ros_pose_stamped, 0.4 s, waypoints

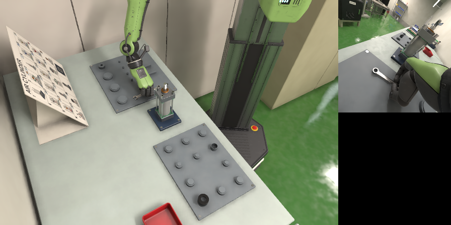R 228 -515 -3, 1 -1 -100, 80 59 0, 0, tips 18 34 106, 19 55 108, 6 44 70, -10 40 62. Base. Camera 1063 -399 881, -64 -1 -77, -5 100 3
pose: {position: {x: 0.2279, y: -0.5147, z: -0.0035}, orientation: {x: 0.450, y: 0.893, z: -0.003, w: 0.007}}
gripper: {position: 0.0004}
thumb: {thumb_x: 0.0176, thumb_y: 0.0344, thumb_z: 0.1061}
index: {index_x: 0.0187, index_y: 0.0555, index_z: 0.1081}
middle: {middle_x: 0.0065, middle_y: 0.0441, middle_z: 0.0697}
ring: {ring_x: -0.0099, ring_y: 0.0403, ring_z: 0.0618}
base: {forward: 0.0000, left: 0.0000, turn_left: 0.000}

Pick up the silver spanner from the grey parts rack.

pose: {position: {x: 0.2284, y: -0.5156, z: 0.0111}, orientation: {x: 0.450, y: 0.893, z: -0.003, w: 0.006}}
gripper: {position: 0.0005}
thumb: {thumb_x: 0.0185, thumb_y: 0.0383, thumb_z: 0.1050}
index: {index_x: 0.0196, index_y: 0.0507, index_z: 0.1059}
middle: {middle_x: 0.0065, middle_y: 0.0441, middle_z: 0.0648}
ring: {ring_x: -0.0098, ring_y: 0.0413, ring_z: 0.0582}
base: {forward: -0.0001, left: 0.0000, turn_left: 0.000}
